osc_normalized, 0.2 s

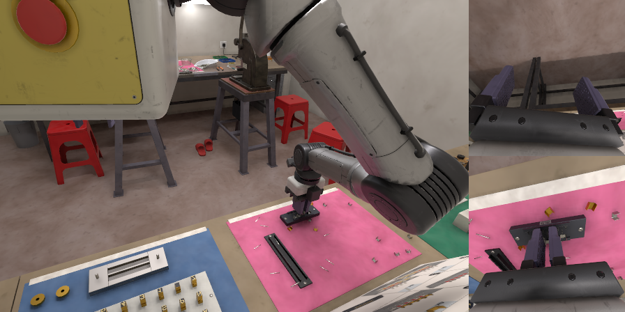R 231 -464 37, 0 0 -100, 32 -95 0, 10. L 537 187 182, 0 0 -100, 0 -100 0, 94. Base. Camera -339 -189 554, 86 -11 -51, -10 -99 3

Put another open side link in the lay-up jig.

[0.004, 0.001, -0.017, 0.000, 0.000, 0.000, 0.80, 0.000, 0.000, 0.000, 0.000, 0.000, 0.000, -1.00, 0.000, 0.000, 0.000]
